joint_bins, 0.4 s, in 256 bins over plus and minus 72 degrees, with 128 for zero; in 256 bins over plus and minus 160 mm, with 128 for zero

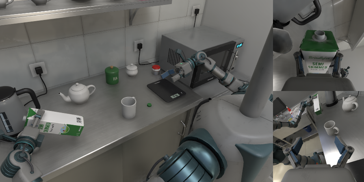R joints 20 58 -1 121 -62 65 -19, 417 -202 216, 23 92 -31, 86 -34 -37, 96. L joints 24 39 9 90 -83 55 14, 615 378 166, 79 -61 -9, -20 -38 90, 66. Torso joints 370. Camera -64 497 730, 57 -58 -58, -69 -72 3

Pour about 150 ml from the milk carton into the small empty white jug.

128 128 128 128 128 128 128 255 128 128 128 128 129 128 129 149 128
